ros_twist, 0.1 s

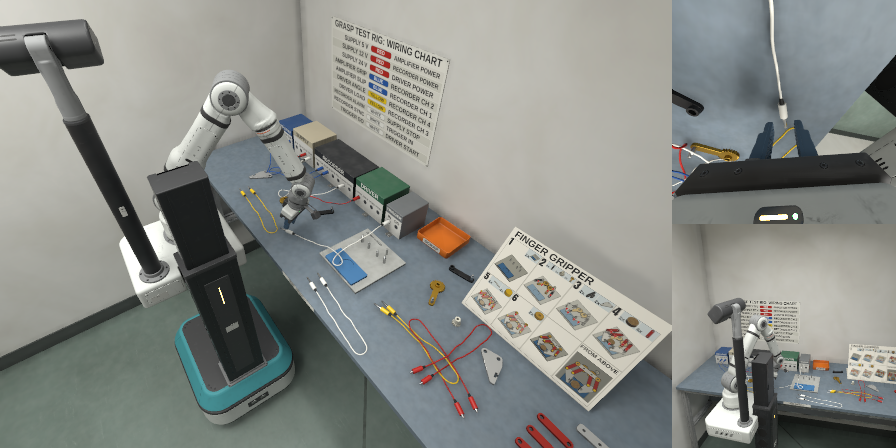R -63 -337 57, 31 14 -94, -41 91 0, 28. Base. Camera -1013 105 1015, 60 -42 -68, -56 -83 1

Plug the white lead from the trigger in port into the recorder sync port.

twist: {linear: {x: 0.008, y: -0.003, z: -0.104}, angular: {x: 0.02, y: -0.02, z: 0.09}}
gripper: {position: 0.028}
cmd_vel: {linear: {x: 0.000, y: 0.000}, angular: {z: 0.00}}
